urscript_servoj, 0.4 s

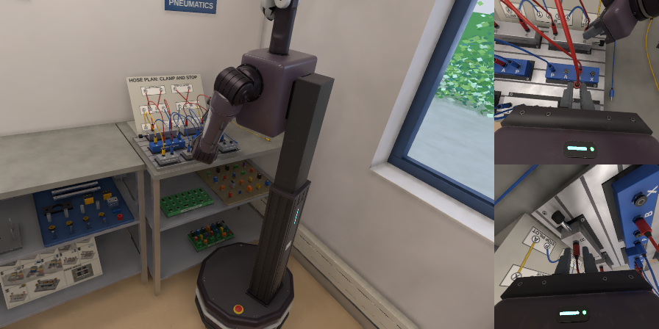R joints 24 48 -28 101 -66 -26 62, 532 -204 935, 39 35 -85, -68 73 -1, 22. L joints 19 0 -55 110 -64 -96 101, 377 -119 983, 54 -19 -82, -33 -95 0, 12. Torso joints 812. Base. Camera -481 1031 1612, 43 -75 -51, -82 -56 14
servoj([0.4265, 0.8407, -0.4874, 1.7562, -1.1546, -0.4526, 1.0771]) # right
rq_move(204) # right
servoj([0.3280, 0.0064, -0.9641, 1.9269, -1.1220, -1.6788, 1.7701]) # left
rq_move(226) # left
set_torso([0.812])
set_base([0.000, 0.000, 0.0000])

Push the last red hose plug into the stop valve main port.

servoj([0.4582, 0.9462, -0.4268, 1.8346, -1.2502, -0.3415, 1.1028]) # right
servoj([0.3285, 0.0063, -0.9635, 1.9260, -1.1221, -1.6780, 1.7699]) # left
rq_move(255) # left
set_base([0.000, 0.000, 0.0001])
